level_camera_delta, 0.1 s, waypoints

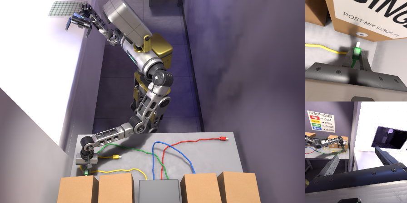R -458 855 1065, -13 7 -99, -92 -37 10, 110. L -364 1213 320, -18 89 -43, -97 -23 -6, 21. Base. Camera 1272, 1 84 55, 100 -1 0

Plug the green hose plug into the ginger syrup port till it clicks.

R500500500 L500502499500500500479 B500500500
